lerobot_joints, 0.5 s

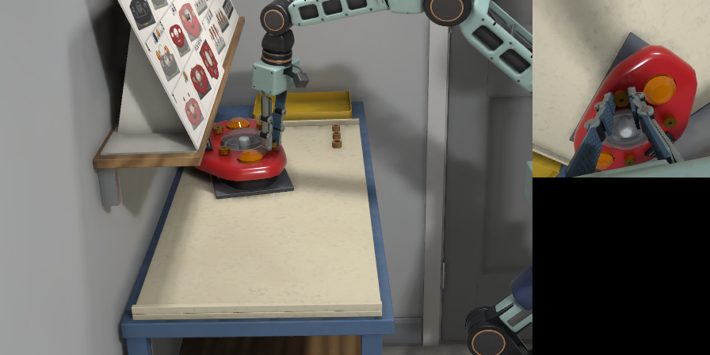R joints -6 42 -27 66 16 69 13, 656 -115 106, 12 -8 -99, 53 85 0, 24. Torso joints 230. Base. Camera 524 1719 809, 7 -91 -40, -100 -6 -5
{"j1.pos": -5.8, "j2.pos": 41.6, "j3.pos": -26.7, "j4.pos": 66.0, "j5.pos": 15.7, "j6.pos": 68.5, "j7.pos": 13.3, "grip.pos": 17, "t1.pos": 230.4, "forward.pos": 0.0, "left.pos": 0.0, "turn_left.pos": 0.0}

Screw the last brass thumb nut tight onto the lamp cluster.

{"j1.pos": -8.6, "j2.pos": 41.4, "j3.pos": -29.0, "j4.pos": 67.2, "j5.pos": 15.8, "j6.pos": 68.5, "j7.pos": 23.3, "grip.pos": 29, "t1.pos": 230.4, "forward.pos": 0.0, "left.pos": 0.1, "turn_left.pos": 0.0}
